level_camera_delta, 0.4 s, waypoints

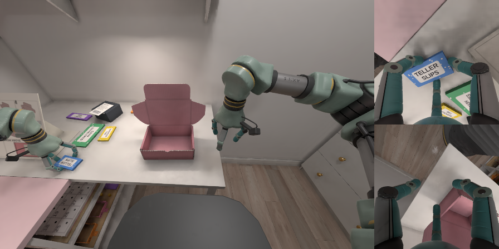R 139 358 320, 1 100 0, -100 1 -2, 72, tips 0 -45 147, 38 23 147, -38 22 147. L -560 504 318, 0 100 0, -97 0 23, 59, tips 0 34 146, 34 -19 146, -34 -19 146. Base. Camera 519, 0 67 75, 100 0 0

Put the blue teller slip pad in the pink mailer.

R500500500500500500501t500500500i500500500m500500500 L501437500500500500485t500493498i490505498m510506497
